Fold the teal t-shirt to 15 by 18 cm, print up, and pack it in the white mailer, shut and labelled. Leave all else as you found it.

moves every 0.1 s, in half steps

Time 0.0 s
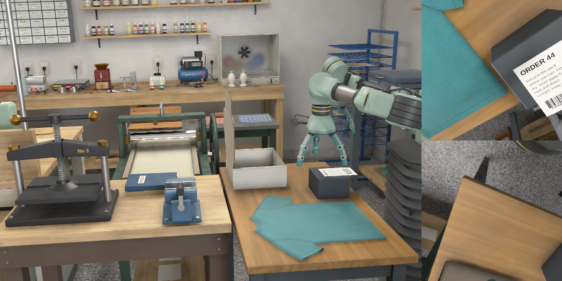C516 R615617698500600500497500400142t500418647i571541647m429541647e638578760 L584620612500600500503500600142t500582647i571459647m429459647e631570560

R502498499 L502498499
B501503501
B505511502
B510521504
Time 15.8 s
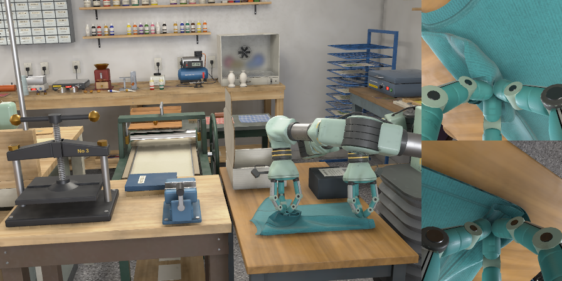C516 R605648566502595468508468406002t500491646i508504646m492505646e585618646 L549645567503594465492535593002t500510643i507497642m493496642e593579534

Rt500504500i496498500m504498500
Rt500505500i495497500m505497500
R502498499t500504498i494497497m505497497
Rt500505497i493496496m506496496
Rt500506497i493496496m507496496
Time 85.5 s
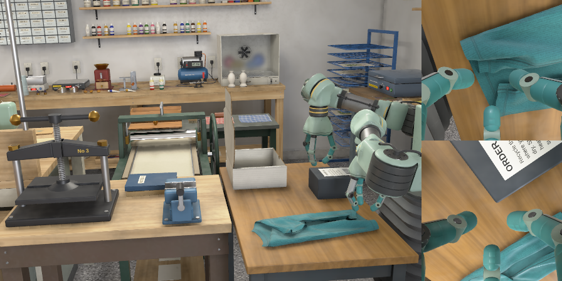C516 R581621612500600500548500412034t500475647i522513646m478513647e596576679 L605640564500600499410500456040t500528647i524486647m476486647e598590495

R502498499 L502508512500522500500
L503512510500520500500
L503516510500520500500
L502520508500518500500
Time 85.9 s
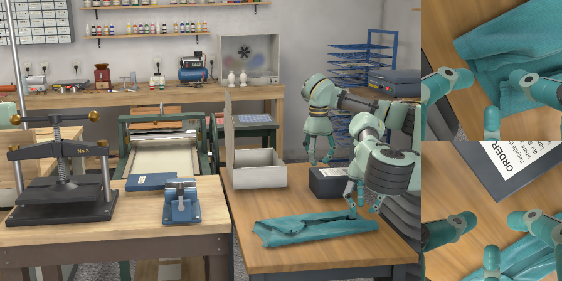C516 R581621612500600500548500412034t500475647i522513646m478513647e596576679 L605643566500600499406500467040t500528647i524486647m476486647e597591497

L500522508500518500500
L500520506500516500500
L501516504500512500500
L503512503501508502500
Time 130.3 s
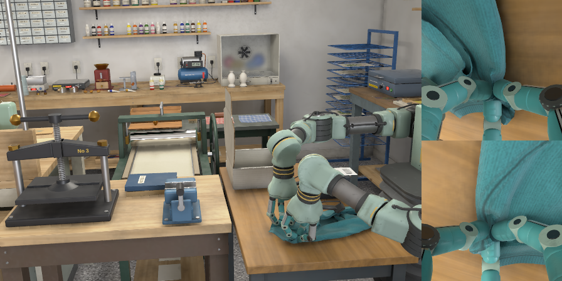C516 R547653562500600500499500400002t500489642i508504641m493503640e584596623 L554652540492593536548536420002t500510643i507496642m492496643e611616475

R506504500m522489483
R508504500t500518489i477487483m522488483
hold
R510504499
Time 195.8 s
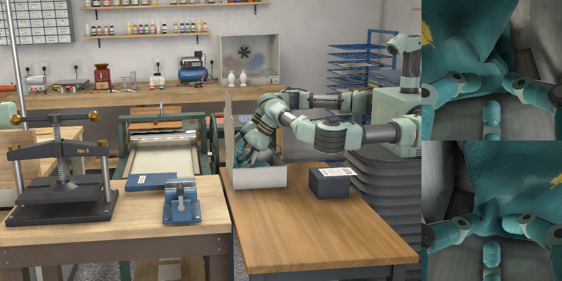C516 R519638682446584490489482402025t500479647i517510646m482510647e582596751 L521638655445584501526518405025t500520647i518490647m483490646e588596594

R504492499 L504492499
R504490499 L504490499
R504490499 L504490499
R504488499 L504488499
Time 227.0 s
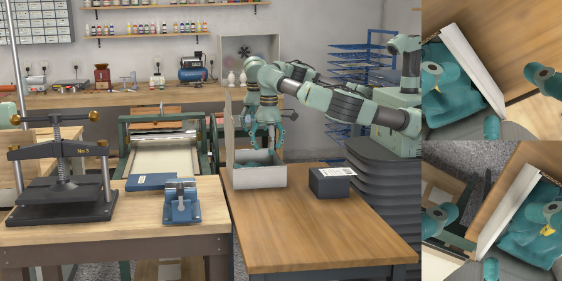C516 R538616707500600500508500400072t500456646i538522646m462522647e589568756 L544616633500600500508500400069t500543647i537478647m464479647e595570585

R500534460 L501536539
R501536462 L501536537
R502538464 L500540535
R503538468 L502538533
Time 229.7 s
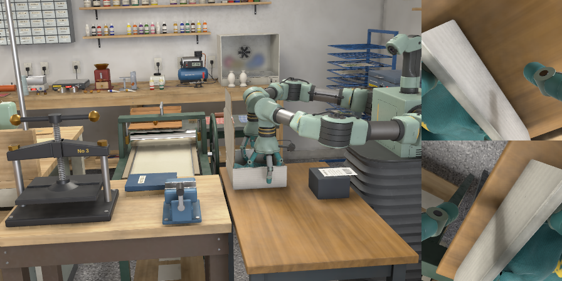C516 R538644700500600501508500400072t500456646i538522646m462522647e584586754 L543644640499600500508500400069t500543647i537479647m463479647e590590587

R502508499 L504508499
R504510499 L504512499
R504512501 L504512499501500498500
R504512501 L502512499
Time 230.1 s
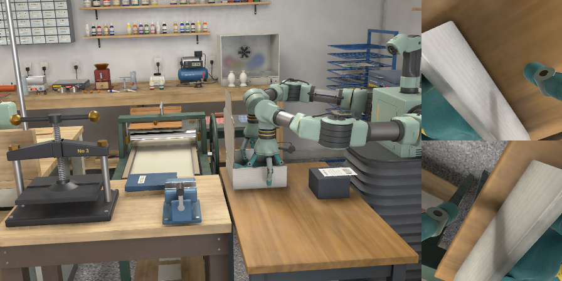C516 R538646700500600501508501400072t500456646i538522646m462522647e583587754 L543646640500600500508500400069t500543647i537479647m463479647e590591587

R502512501 L502512499
R502512499 L502512499
R502512499499502502500 L502512499
R502510499 L502512499
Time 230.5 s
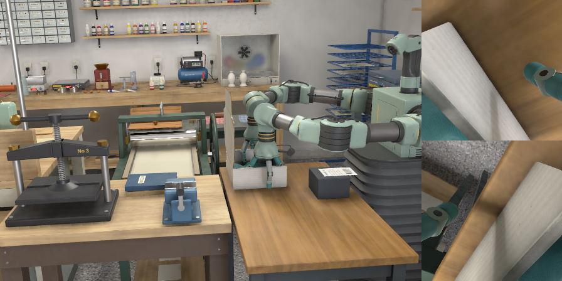C516 R538649700500600500508500400072t500456646i538522646m462522647e583589754 L543649640501600500508500400069t500543647i537479647m463479647e590593587

R502510501 L504512499
R502510501500500500500 L504510499
R502508499 L504508499
R502506499 L502504499
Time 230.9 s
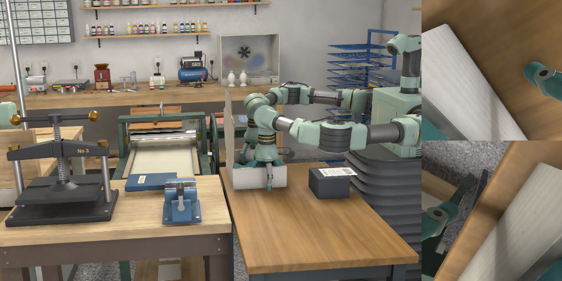C516 R538651701500600500508500400072t500456646i538522646m462522647e583590755 L543651640501600500508500400069t500543647i537479647m463479647e590594587

hold
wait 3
Rt500498500i501501500m499501500
L502498501
R503496497t500499500 L502500501
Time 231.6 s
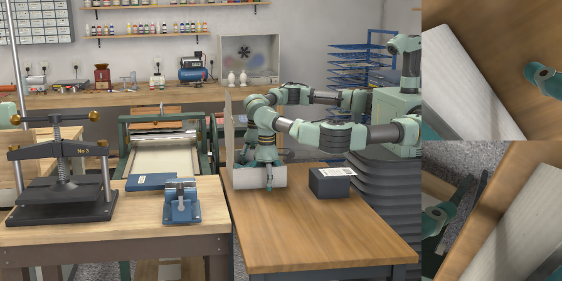C516 R538651701500600500508500400074t500455646i539523646m461523647e583591755 L543651640501600500508500400069t500543647i537479647m463479647e590595587

Rm499500500 L503500503
R503496495 L503500503499498502500
R502498493 L504500505i501499500
R502498493 L502498506
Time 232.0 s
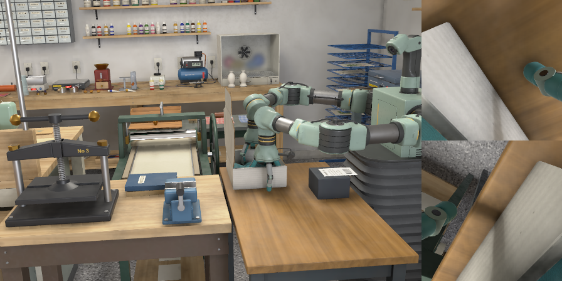C516 R538651700500600500508500400074t500455646i539523646m461523647e583591754 L543652641500600500509500400069t500543647i537479647m463479647e590595588

R503498491 L502498508500496500500
R503498491500502500500 L502498508500494500500
R503498489 L503498510500492500500
R503498489 L503498510500492500500
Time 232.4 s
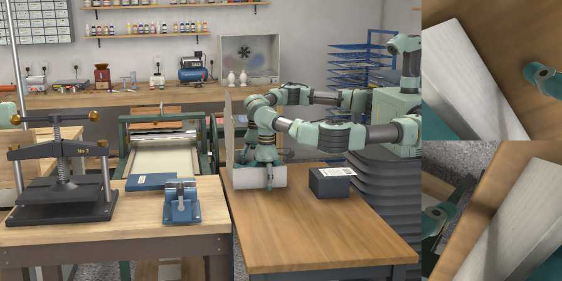C516 R538651698500600500507500400074t500455646i539523646m461523647e583591753 L543652643500600500512500401070t500543647i538479647m463479647e589595589

R502496487500502500500 L503498510500492500500
R502496487 L503498510500490500500
R502496487500504500500 L503498510500490500500
R503498489e493514485 L503498510500490500500
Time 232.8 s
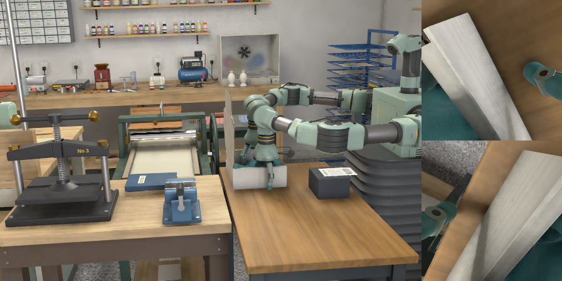C516 R538651696500600500505500400074t500455646i539523646m461523647e582591752 L543652644500600500518500402070t500543647i538478647m463479647e589595591

R503498489e493514485 L503498510500490500500i500499500
R503498489500502500500e497510489 L503498510501490502500
R505498488 L503498510501490502500
R503498489500504500500 L502498508500492500500
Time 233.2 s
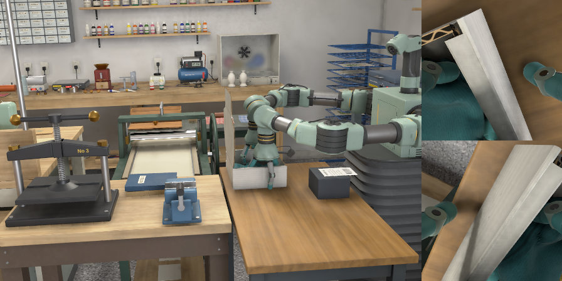C516 R538651694500600500504500400074t500455646i539523646m461522647e582592750 L543652646500600500523500403070t500543647i537478647m463479647e589596592

R503496491 L502498506500494500500
R502496493 L502498506500494500500
R503498495
L503498503500496500500
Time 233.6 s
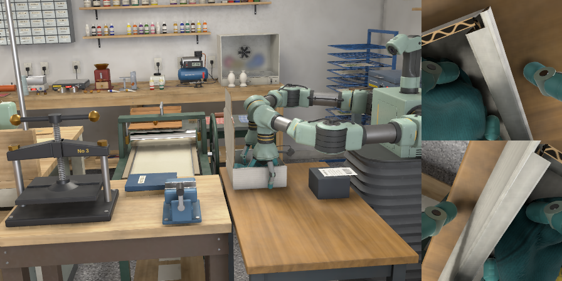C516 R538651693500600500503500400074t500455646i539523646m461522647e581592749 L543652647500600500526500404070t500543647i537478647m463479647e588596593

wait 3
Li499500500
hold
hold
L503498497
Li501500500
hold
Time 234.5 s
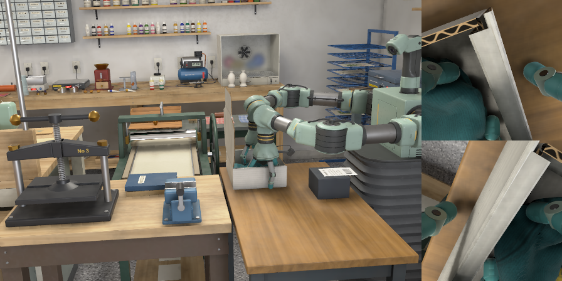C516 R538651693500600500503500400074t500455646i539523646m461522647e581592749 L543652647500600500527500404069t500543647i537478646m463479647e588596593

L502498499
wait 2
R504496499t500498500i502501500m498501500 Lt500502500i502499500m498499500
R504494499 L502496499
R502492499 L502492499
R502490499m499501500 L504490499
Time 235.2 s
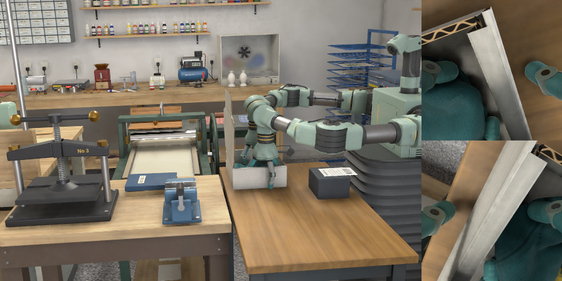C516 R538651693500600500503500400077t500453646i540523646m459523646e581592749 L543652647500600500527500404073t500544647i539478646m462478647e588596593

R502488499 L504488499
R504486499 L504486499
R502484499 L502482499
R502480499 L502478499
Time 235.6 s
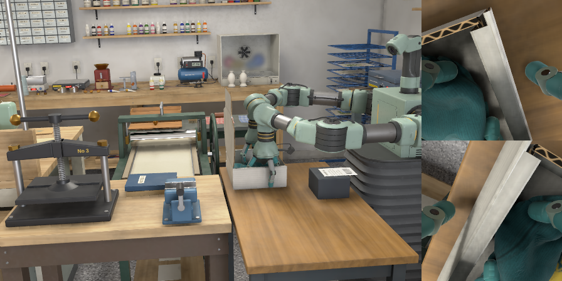C516 R538649693500600500503500400078t500453646i541524646m459524646e581591749 L543650647500600500527500404073t500544647i539478646m462478647e588595593

R502474499 L502474499
R504466499 L502468499
R504460499 L504462499
R502456499 L504458499
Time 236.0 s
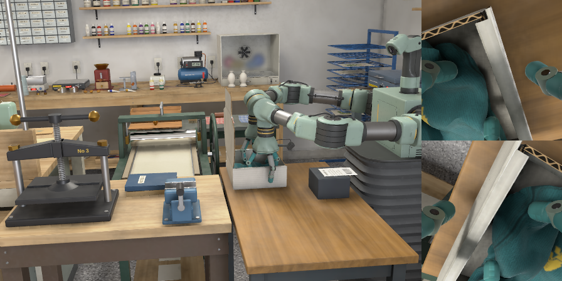C516 R538645693500600500503500400078t500453646i541524646m459524646e582588749 L543645647500600500527500404073t500544647i539478646m462478647e588592593

R502454499 L504454499
R502452501 L501452498
R502450501 L501448498
R502448501 L504448499
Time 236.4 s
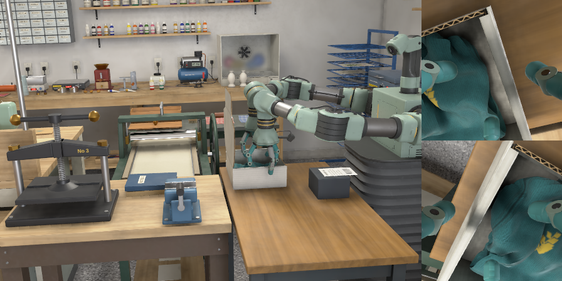C516 R538637693500600500503500400078t500453646i541524646m459524646e582583748 L543637647500600500527500404073t500544647i539478646m462478647e589586594

R504448499 L504448499
R504450499 L502452499
R502454499 L501454498
R503456503 L503456497
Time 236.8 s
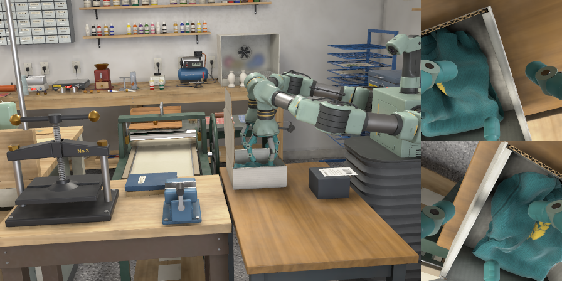C516 R538629693500600500503500400078t500453646i541524646m459524646e583577747 L543629647500600500527500404073t500544647i539477646m462478647e590580595

R502458512 L503458489
R502458527500502500500 L504458478500502500500
R499460546 L503458461
R501458565 L505458446501504502500
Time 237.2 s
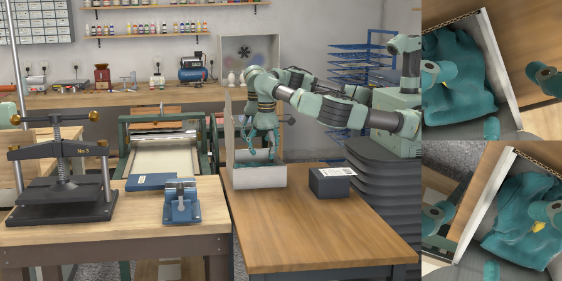C516 R538622697500600500502500400078t500453646i541524646m459524646e585573749 L543622644500600500526500404073t500544647i539477646m462478647e591575593

R499460580501504502500 L505458434500504500500
R499460588 L506460429500506500500
R499464588500504500500 L506464429498506501500
R500468582 L505468434
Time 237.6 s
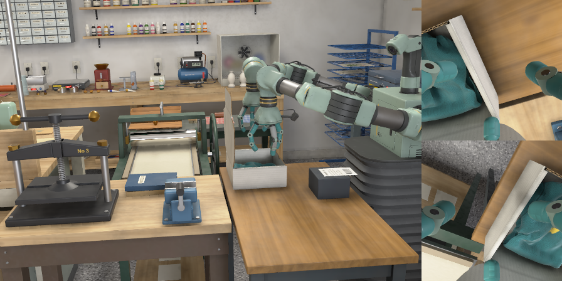C516 R537615711500600500500500400078t500453646i541524646m459524646e589569758 L544616632500600500523500403073t500544647i539477646m462478647e595571585

R499476565500502500500 L505476446500504500500
R499482546 L503482461
R501490525 L502490479500502500500
R503494510
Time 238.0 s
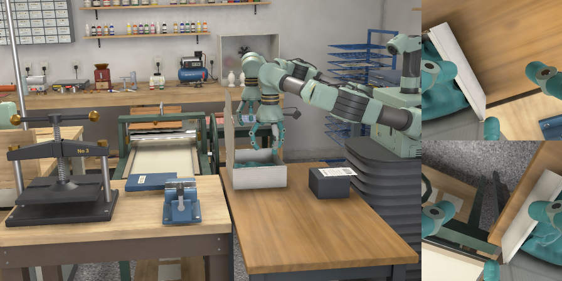C516 R536612721500600499500499400078t500453646i541524646m459524646e592567763 L544612625500600500522500402073t500544647i539477646m462478647e597569580

hold
L503498497
hold
Rt500499500i501500500
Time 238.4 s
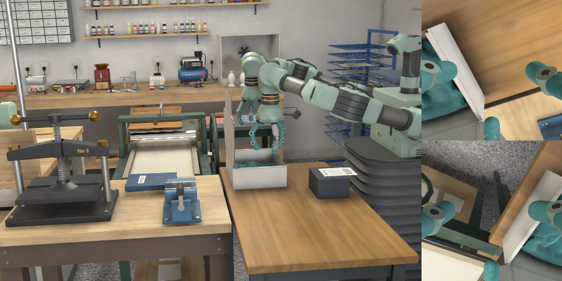C516 R536612721500600500500500400078t500453646i541524646m459524646e592567763 L544612624500600500522500402073t500544647i539477646m462478647e598568580

R500500492
R497504484
R493512471500498500500
R490518459500496500500
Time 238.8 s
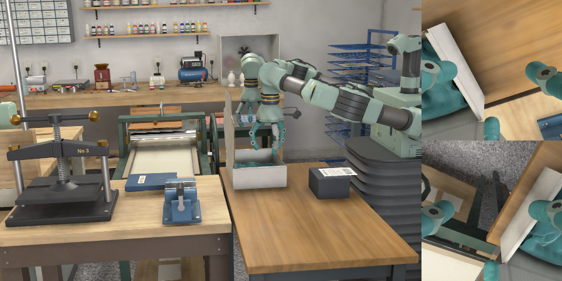C516 R535614718500600500500500400079t500452646i541524646m459524646e591567761 L544612624500600500522500402073t500544647i539477646m462478647e598568580

R488524447500494500500
R486530439500494500500
R485534436500494500500
R482536434501494502500
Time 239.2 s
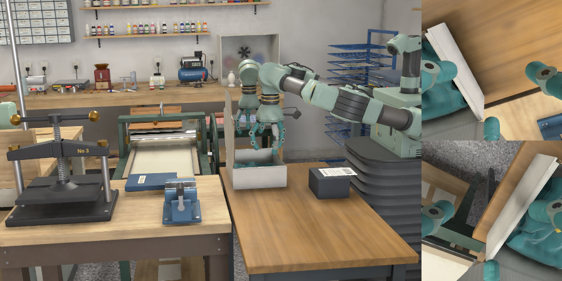C516 R533619708500600500504500400079t500452646i541524646m459524646e587570754 L544612624500600500522500402073t500544647i539477646m462478647e598568580

R484538440501494502500
R486536446501494502500
R490536459
R493532471500496500500
